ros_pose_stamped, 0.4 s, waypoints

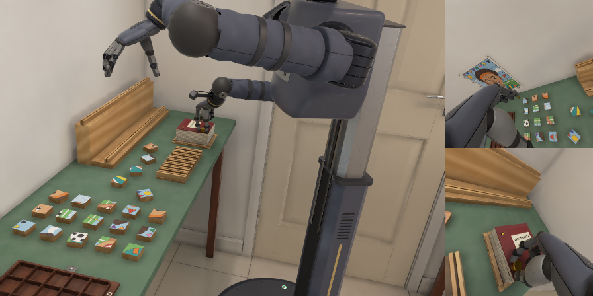R 263 -444 856, 0 0 -100, 32 -95 0, 2, tips 4 33 125, 26 54 124, 7 45 70, -10 42 62, -21 40 56. L 507 -29 1183, 0 0 -100, -100 0 0, 96, tips 15 12 123, 21 -106 124, 4 -106 125, -13 -107 122, -28 -104 102. Base. Camera 466 1025 1470, -17 -89 -42, -98 15 8
right_pose: {position: {x: 0.2632, y: -0.4439, z: 0.8559}, orientation: {x: 0.987, y: 0.163, z: -0.001, w: 0.001}}
right_gripper: {position: 0.0016}
right_thumb: {thumb_x: 0.0038, thumb_y: 0.0328, thumb_z: 0.1248}
right_index: {index_x: 0.0264, index_y: 0.0539, index_z: 0.1240}
right_middle: {middle_x: 0.0067, middle_y: 0.0448, middle_z: 0.0698}
right_ring: {ring_x: -0.0098, ring_y: 0.0420, ring_z: 0.0620}
right_little: {little_x: -0.0211, little_y: 0.0403, little_z: 0.0562}
left_pose: {position: {x: 0.5074, y: -0.0290, z: 1.1826}, orientation: {x: 0.707, y: -0.707, z: 0.000, w: 0.000}}
left_gripper: {position: 0.0960}
left_thumb: {thumb_x: 0.0150, thumb_y: 0.0120, thumb_z: 0.1231}
left_index: {index_x: 0.0211, index_y: -0.1056, index_z: 0.1242}
left_middle: {middle_x: 0.0040, middle_y: -0.1062, middle_z: 0.1253}
left_ring: {ring_x: -0.0126, ring_y: -0.1069, ring_z: 0.1215}
left_little: {little_x: -0.0282, little_y: -0.1044, little_z: 0.1022}
base: {forward: 0.0000, left: 0.0000, turn_left: 0.000}

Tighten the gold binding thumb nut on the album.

right_pose: {position: {x: 0.2641, y: -0.4450, z: 0.8558}, orientation: {x: 0.987, y: 0.163, z: -0.001, w: 0.001}}
right_gripper: {position: 0.0000}
right_thumb: {thumb_x: 0.0137, thumb_y: 0.0382, thumb_z: 0.1228}
right_index: {index_x: 0.0206, index_y: 0.0525, index_z: 0.1223}
right_ring: {ring_x: -0.0099, ring_y: 0.0420, ring_z: 0.0617}
right_little: {little_x: -0.0211, little_y: 0.0403, little_z: 0.0557}
left_pose: {position: {x: 0.5078, y: -0.0295, z: 1.1823}, orientation: {x: 0.707, y: -0.707, z: 0.000, w: 0.000}}
base: {forward: 0.0000, left: -0.0001, turn_left: 0.000}
